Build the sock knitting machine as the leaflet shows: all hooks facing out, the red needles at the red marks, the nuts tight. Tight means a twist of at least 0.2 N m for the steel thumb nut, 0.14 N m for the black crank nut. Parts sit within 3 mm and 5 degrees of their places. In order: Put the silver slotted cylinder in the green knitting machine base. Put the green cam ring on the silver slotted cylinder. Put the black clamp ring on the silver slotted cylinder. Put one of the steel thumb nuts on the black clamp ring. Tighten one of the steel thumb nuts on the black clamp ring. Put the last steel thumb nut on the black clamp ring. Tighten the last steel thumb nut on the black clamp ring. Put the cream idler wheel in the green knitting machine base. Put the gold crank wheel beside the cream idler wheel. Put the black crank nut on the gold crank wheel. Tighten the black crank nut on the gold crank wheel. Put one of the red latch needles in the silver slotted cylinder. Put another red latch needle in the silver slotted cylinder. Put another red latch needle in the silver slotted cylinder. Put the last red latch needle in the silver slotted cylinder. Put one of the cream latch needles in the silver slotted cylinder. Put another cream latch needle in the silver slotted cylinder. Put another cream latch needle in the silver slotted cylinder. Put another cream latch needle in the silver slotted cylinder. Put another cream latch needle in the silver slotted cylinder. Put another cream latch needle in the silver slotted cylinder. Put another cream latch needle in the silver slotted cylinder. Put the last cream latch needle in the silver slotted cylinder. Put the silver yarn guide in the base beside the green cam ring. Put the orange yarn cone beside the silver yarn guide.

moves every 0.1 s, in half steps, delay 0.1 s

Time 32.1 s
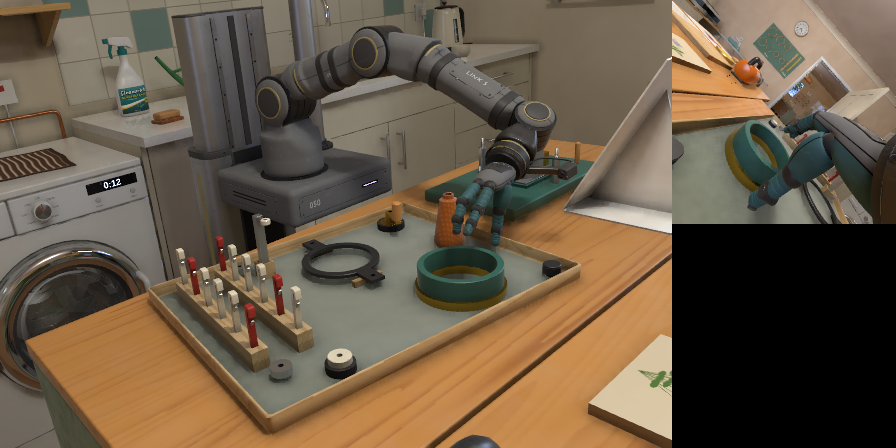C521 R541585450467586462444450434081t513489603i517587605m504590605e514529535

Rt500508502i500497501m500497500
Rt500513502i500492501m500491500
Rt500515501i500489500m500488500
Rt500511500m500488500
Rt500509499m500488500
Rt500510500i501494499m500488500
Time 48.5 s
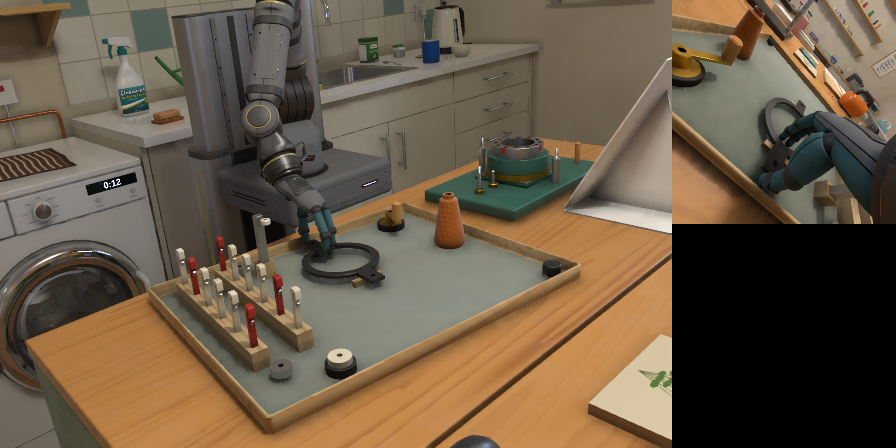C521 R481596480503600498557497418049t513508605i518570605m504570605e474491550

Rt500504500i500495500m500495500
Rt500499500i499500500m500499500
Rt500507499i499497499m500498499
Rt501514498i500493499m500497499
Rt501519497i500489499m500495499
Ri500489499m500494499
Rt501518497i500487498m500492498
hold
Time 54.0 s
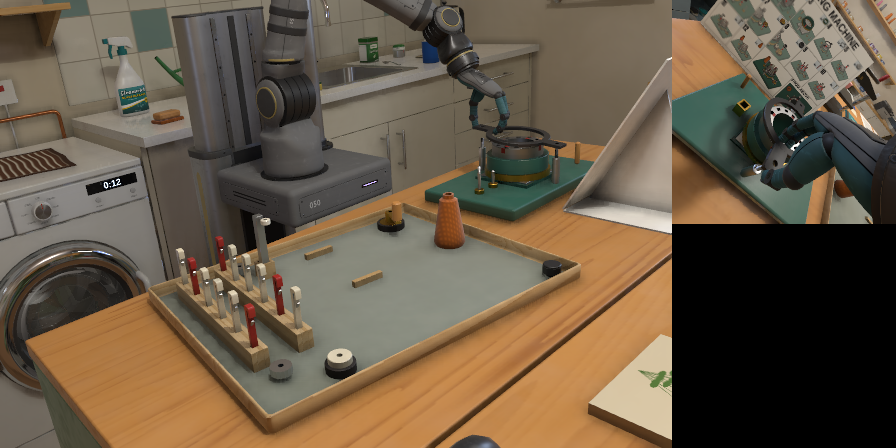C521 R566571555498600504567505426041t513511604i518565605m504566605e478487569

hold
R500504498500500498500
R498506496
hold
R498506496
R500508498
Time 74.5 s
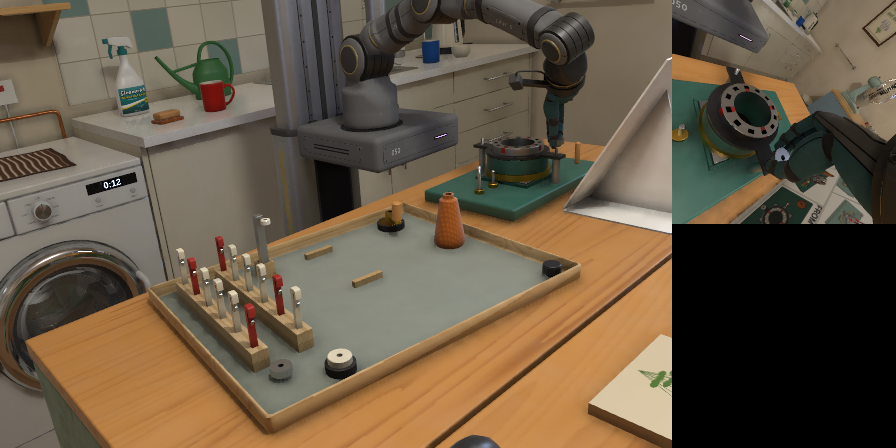C521 R590574527500600501530499595018t513523605i518552605m503555605e545510565

hold
hold
hold
hold
R498508500
R498512500
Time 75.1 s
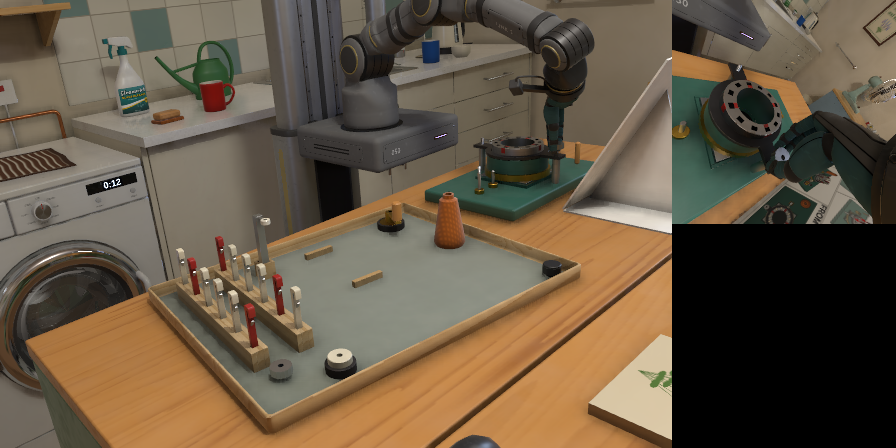C521 R590576527500600501530499595018t513524605i518552605m503555605e545511565

hold
R500508498500508500500
R500504500500544500500e491462517
R502504502500588500500
R504504502500622500500
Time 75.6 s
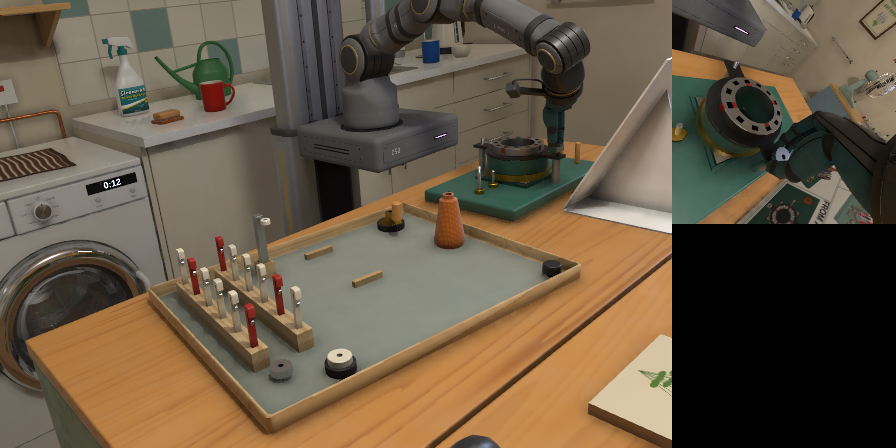C521 R591577527500600501540499592018t513524605i518553605m503556605e545510565

R504504502500640502500
R504502502500646502500
R504502502502648502500
R504502500500648500500
R504504498500648500500
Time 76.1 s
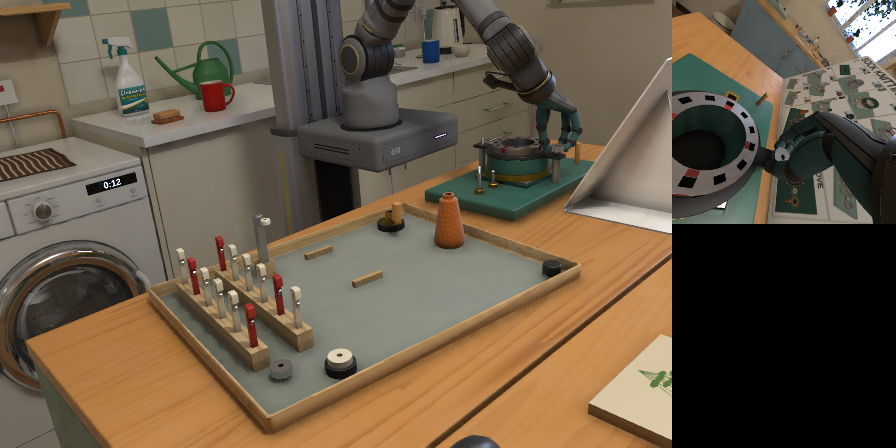C521 R592577528500600501597499523018t514523605i518552605m503555605e538492577

R504504496500646502500e493454585
R502506496500644502500
R502506496500632502500
R502506494498620500500
R502508492498612500500
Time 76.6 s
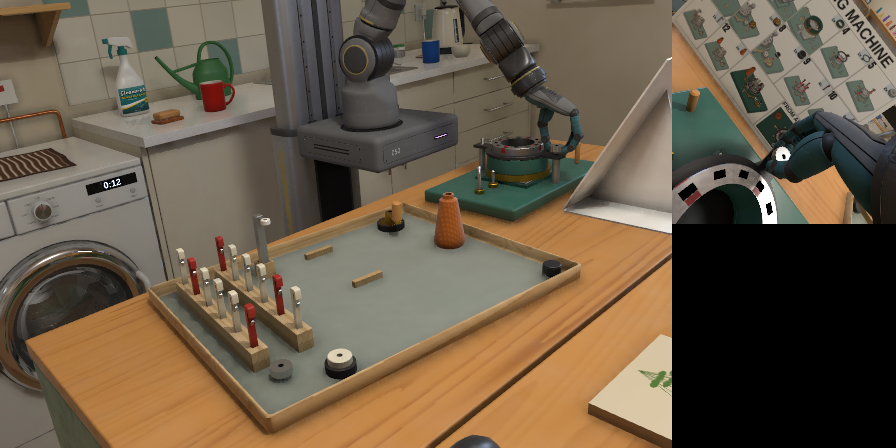C521 R592578528500600502575502434018t513524604i518553605m503556605e538483593

R500506492498616502500
R501498490496626502500t500511497m500495499
R501496490494636504500
R501496490492642504500
R502496492494646504500
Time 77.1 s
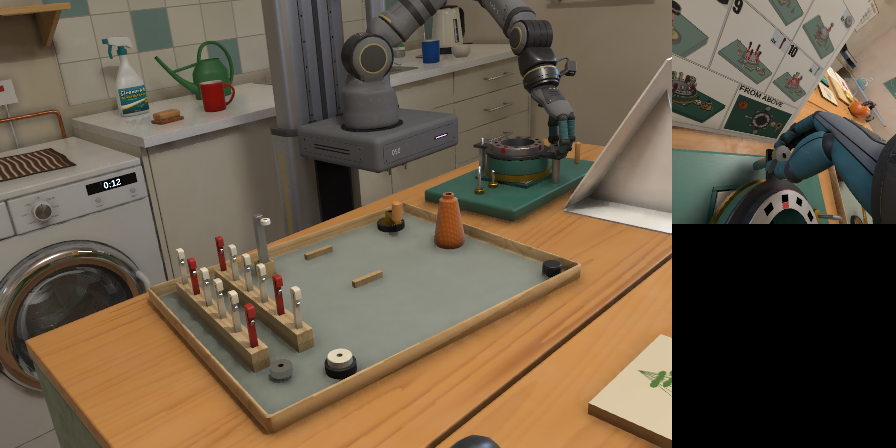C521 R593578527502600504503504400018t514523605i518552605m503556605e562499617

R498496492494648506500m500498500
R496498492496650506500
R492500494498650508500m500496499
R490502497500650506500m501494498
R488502499502644506500t500509498i500497499m501495498
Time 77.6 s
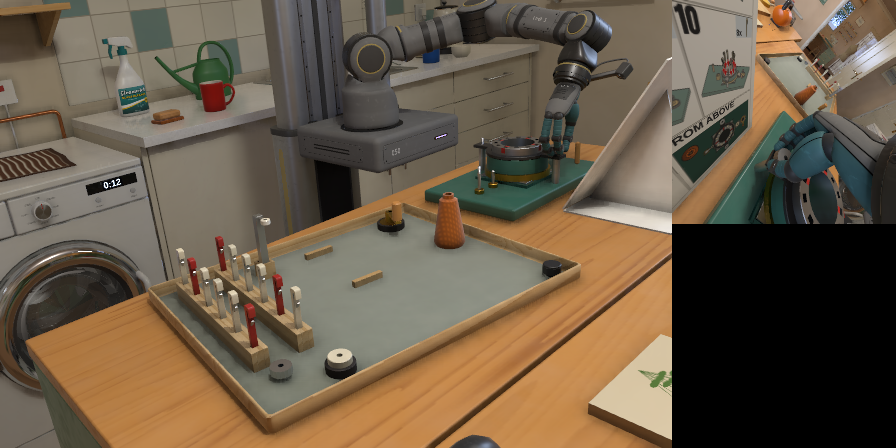C521 R593578525503600500418502443015t513526604i518550604m503557606e575525614

R488500501502610506500t500503499i500499500m500498499
Rt500499500i500501500m499500500
Rt501498500m499500500
R496500502502510502500t501498500i500502500m500502500
Rt500498500i500503500m500503500
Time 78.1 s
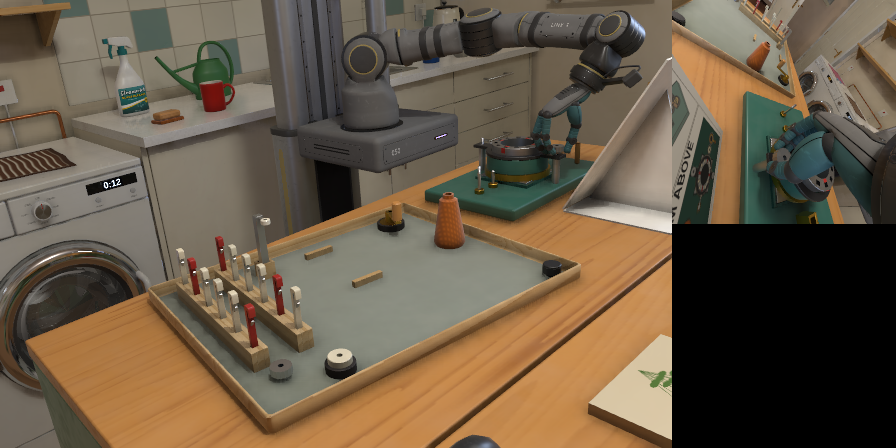C521 R592577525500600500400500497019t513523604i518552604m503558607e572530592

R498502500t500496500i500506500m500505499
Rt500493500i500509500m500504499
Rt500494500i500508501
Rt500497500
hold
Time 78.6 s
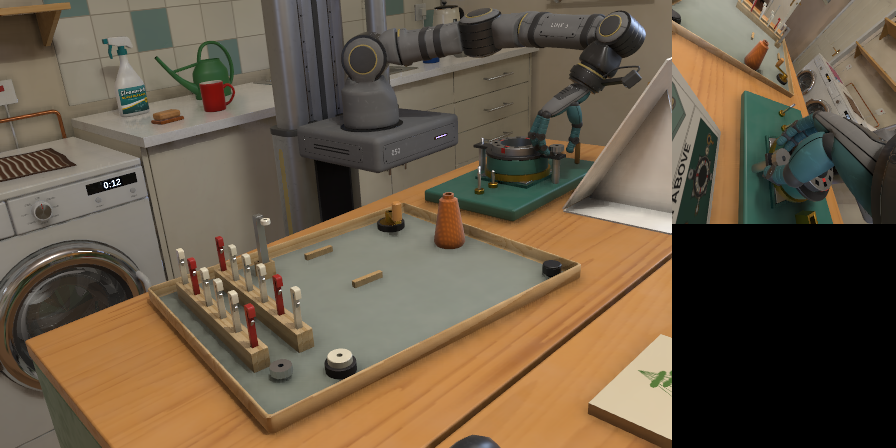C521 R592577525500600500400500498034t513516604i518562605m503563606e572530592

hold
R500500500500458500500m500499500e515498553
R500498500500414500500
R500496502500378500500
R498494504498364500500e506462650
R496496502498358500500
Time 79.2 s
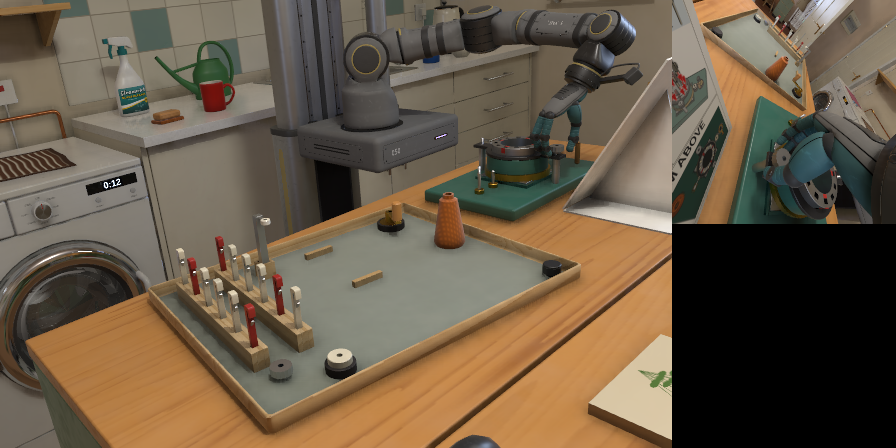C521 R592577525501600501406501465034t513516604i518562605m503562606e575528603

R496498502496356500500
R496500502496356500500
R494502504496356500500
R494506504498356500500
R494506504498358500500
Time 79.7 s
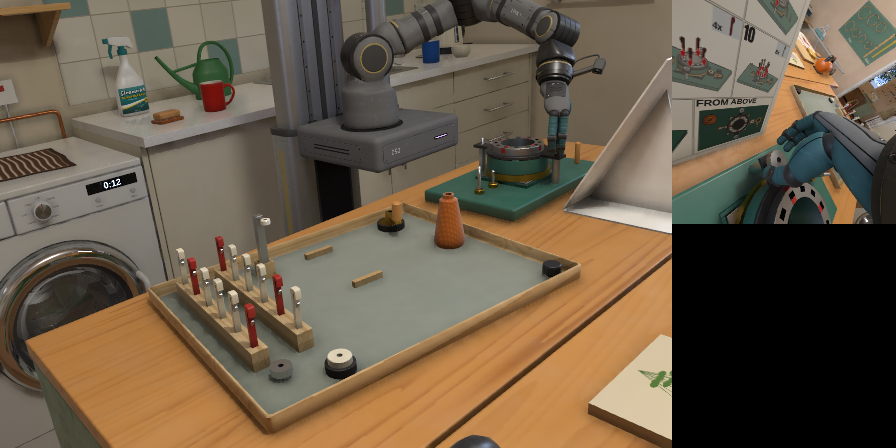C521 R592576525501600502474502403034t513516605i518562605m503562606e570512622

R496504504498368498500e356342368
R502494504496380496500
R504488502496384496500e366426369
R504488500496380496500
R504486498496370494500t498499500
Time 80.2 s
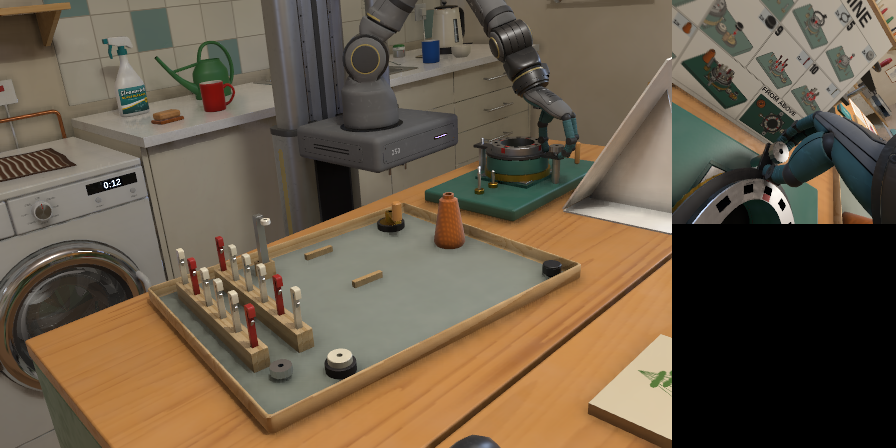C521 R591578527499600503557503418033t514517604i518562605m503562606e546485601

R504488496498364492500
R504490498500358492500
R502494498500356494500
R500498500502356496500
R498500500502356496500
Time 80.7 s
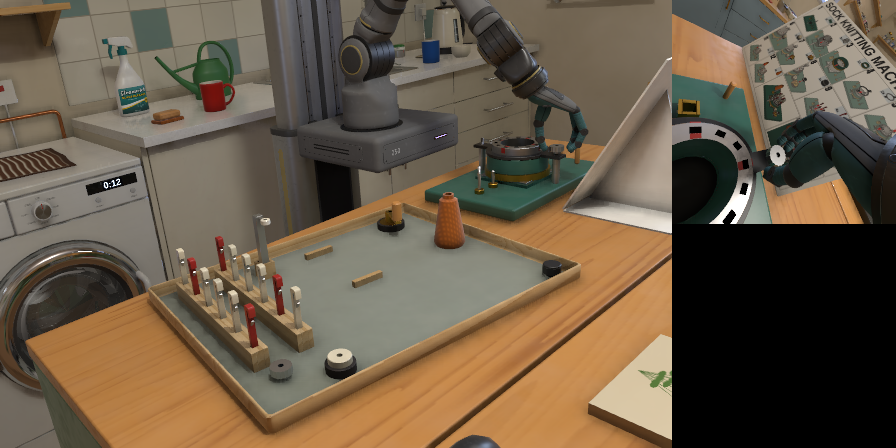C521 R592576526499600500600501493034t512516604i518562605m503562606e537486583

R496502500504356498500
R494502500502356498500
R494502500502358500500e547612439
R494504500500358500500
R496506500500372502500t500504500i500496500m500495500
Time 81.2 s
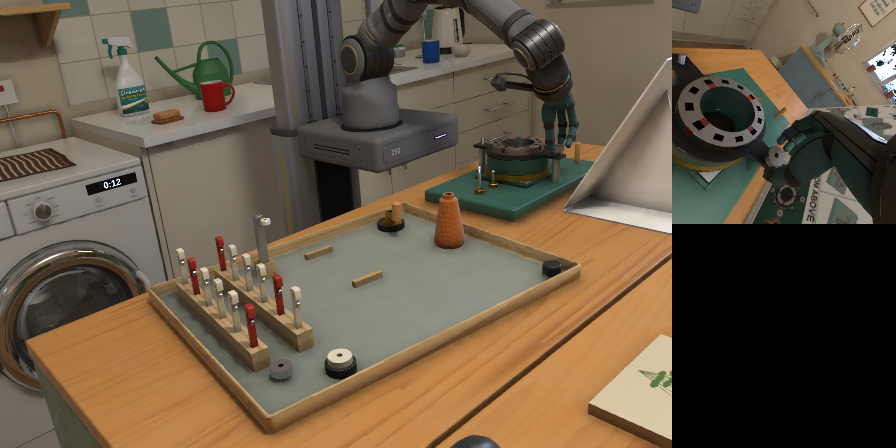C521 R592576526501600500562499579034t512516604i518562605m503562606e542503568

R498506500500410502500t500505500i500495500m500494500
Ri500494500m500494500
Rt500504500i500494500m500494500
R498502500500494500500t500504500i500494500m500494500
Rt500504500i500500499m500494500
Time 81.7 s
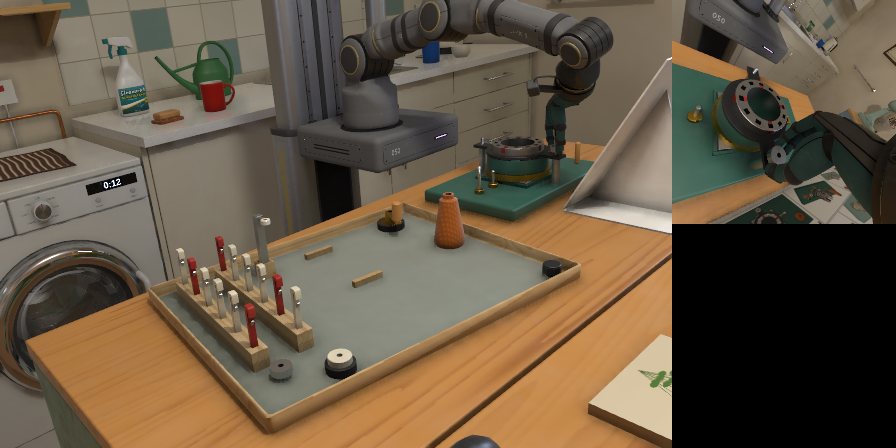C521 R592576526500600501509500600023t512521604i518557606m503556606e549519564

Rt500501500i500497499m500498499
Rt501506498i500494498m501497498
Rt501511497i499490498m501496497
Rt501513496i499489497m501494497
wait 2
R500502498500512500500
R500502498500550500500
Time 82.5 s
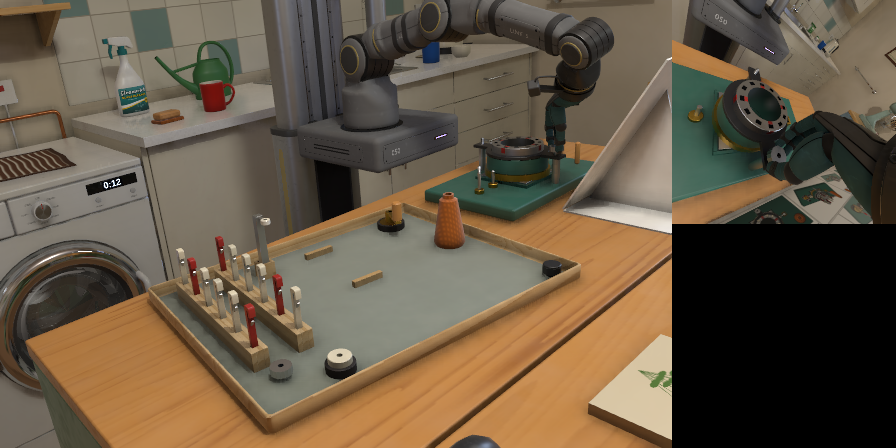C521 R592576526500600500508500600019t512523604i518555605m504554605e549519564

R500502498500592500500
R500502500500624500500
R500502500500638500500e457382553
R498502498500644500500
R498502498500646500500
